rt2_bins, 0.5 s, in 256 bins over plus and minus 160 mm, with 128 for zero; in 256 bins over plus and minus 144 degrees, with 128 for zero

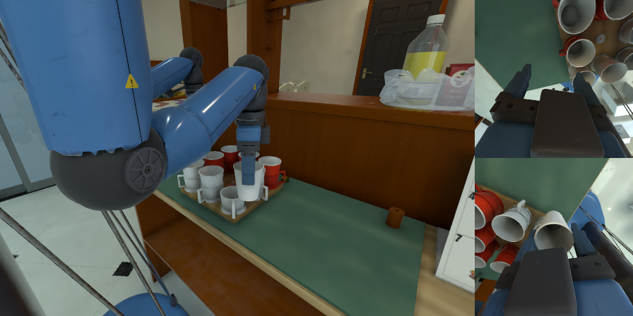R 359 -147 160, 0 0 -100, -80 -60 0, 66. L 454 162 200, 3 -2 -100, -46 -89 0, 86. Base. Camera -3 -444 393, 68 63 -38, 67 -74 -2

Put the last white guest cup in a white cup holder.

0 129 165 132 128 128 134 77 182 227 128 128 129 140 102 128 128 128
